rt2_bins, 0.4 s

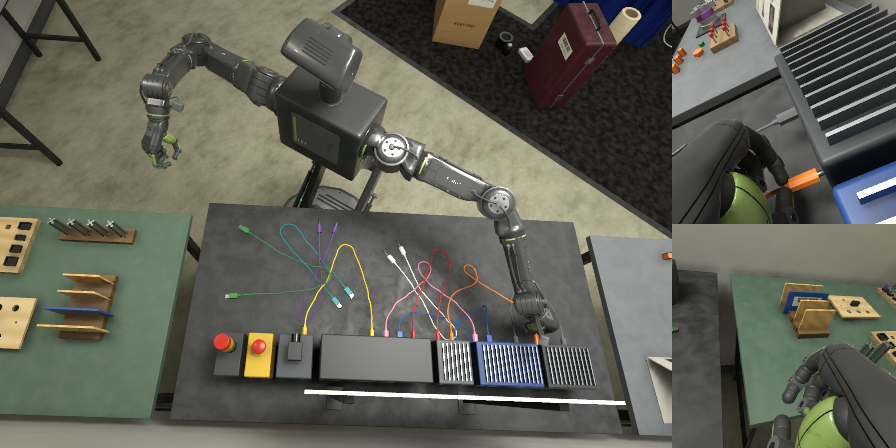R 359 -346 232, 4 38 -93, 100 -7 1, 4, tips 17 33 106, 18 61 108, 6 44 74, -10 40 66, -21 39 59. L 174 876 43, 20 14 -97, 55 -84 -1, 0, tips 17 -37 107, 19 -53 108, 7 -45 64, -10 -43 57, -22 -42 51. Base. Camera 677 361 1258, -37 -16 -92, -51 86 6

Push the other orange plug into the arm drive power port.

0 128 128 128 128 128 128 244 128 128 128 128 128 128 128 128 128 128 128 128 128 128 128 129 128 128 128 128 128 255 128 126 126 128 130 126 128 128 127 128 128 127 128 128 128 128 128 128
